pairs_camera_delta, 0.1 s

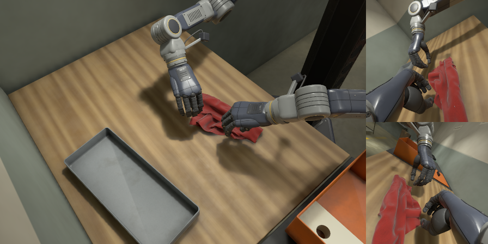R 34 -43 878, 14 71 69, 35 61 -71, 15, tips 15 32 124, 21 62 125, 4 63 125, -13 64 122, -28 66 109. L 156 13 832, -14 51 85, 94 35 -6, 18, tips 15 -30 124, 21 -63 125, 4 -64 125, -12 -64 122, -28 -66 110. Base. Camera 1574, -5 -58 -81

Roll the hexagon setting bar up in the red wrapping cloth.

R: position x=+2 y=+19 z=-2 rotation rx=-2.7 ry=-3.4 rz=-4.8 grip=+2 thumb thumb_x=+0 thumb_y=-2 thumb_z=+1 index index_x=+0 index_y=+2 index_z=+0 middle middle_x=+1 middle_y=+0 middle_z=+0 ring ring_x=+0 ring_y=+0 ring_z=+0 little little_x=+0 little_y=+0 little_z=+0 | L: position x=-12 y=+2 z=+11 rotation rx=+0.4 ry=+1.2 rz=+5.9 grip=+1 thumb thumb_x=+0 thumb_y=+0 thumb_z=+0 index index_x=+0 index_y=+0 index_z=+0 middle middle_x=+0 middle_y=+0 middle_z=+0 ring ring_x=+0 ring_y=+0 ring_z=+0 little little_x=+0 little_y=+0 little_z=+0 | base forward=+0 left=+0 turn_left=+0.0
